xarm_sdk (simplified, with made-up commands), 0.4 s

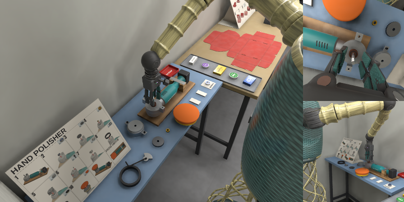R 673 -123 123, -1 0 -100, 0 100 0, 44. Base. Camera 162 527 929, 44 -55 -71, -80 -59 -4
arm.set_servo_cartesian([673.0, -122.8, 123.4, 180.0, -0.4, -179.8])
arm.set_gripper_position(336)
base.move(0.0, 0.0, 0.0)

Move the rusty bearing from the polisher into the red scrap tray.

arm.set_servo_cartesian([673.6, -122.9, 117.4, 180.0, -0.4, -179.8])
arm.set_gripper_position(313)
